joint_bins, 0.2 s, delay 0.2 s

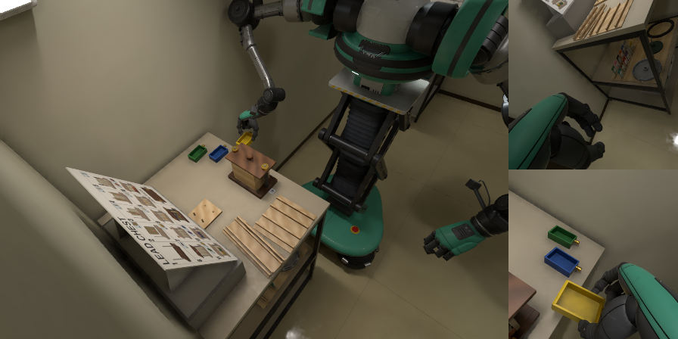R joints 65 74 -109 129 -156 87 -20, 324 -330 877, 25 8 -96, 15 -99 -5, 24, tips 15 20 124, 16 74 125, 7 45 63, -10 42 56, -22 42 51. L joints -33 38 26 106 75 -61 -56, 306 409 845, 0 0 -100, -80 60 0, 13, tips 15 -33 124, 24 -61 125, 7 -61 125, -10 -40 66, -21 -39 60. Torso joints 367. Base. Camera 862 297 1672, -41 -48 -78, -67 74 -9

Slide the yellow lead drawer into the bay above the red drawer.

124 110 132 127 133 142 138 23 128 128 128 128 128 128 128 128 128 128 128 128 128 128 128 128 128 128 128 128 128 128 35 128 128 128 128 128 128 128 128 128 128 128 128 128 128 128 128 128 128 128
